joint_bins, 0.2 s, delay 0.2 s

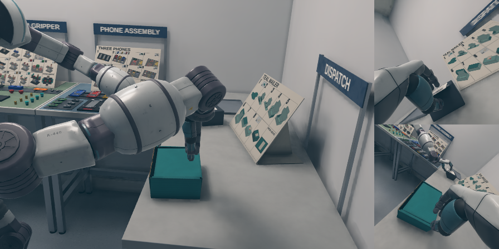R joints 78 33 -50 80 90 -84 -53, 766 -113 1018, 0 0 -100, 0 100 0, 21, tips 22 37 153, 30 79 155, 6 79 154. L joints 40 67 -48 94 -46 -44 120, 776 571 928, 75 24 -61, -59 -19 -79, 36, tips 21 -30 153, 30 -86 155, 6 -87 155. Torso joints 516. Base. Camera 761 -1023 1447, -1 93 -36, 100 3 4

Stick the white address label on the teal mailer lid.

128 128 128 128 128 128 128 47 128 128 128 128 128 128 128 128 128 128 128 128 129 129 127 127 78 128 128 128 128 128 128 128 128 128 128 128 128 128
